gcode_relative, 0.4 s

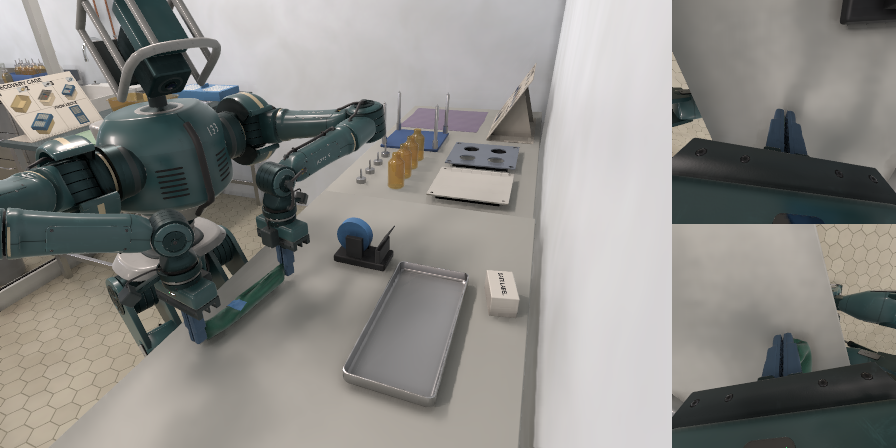R 353 -204 912, 0 0 -100, -100 -7 0, 2. L 337 37 912, 0 0 -100, 100 -2 0, 3. Base. Camera 933 -485 1440, -57 67 -48, 77 63 -5

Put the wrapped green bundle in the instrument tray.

T1 G91 G1 X0.6 Y0.4 Z2.1 A0.0 B0.0 C0.0 S5.4
T2 G91 G1 X0.0 Y0.0 Z0.9 A0.0 B0.0 C0.0 S5.8
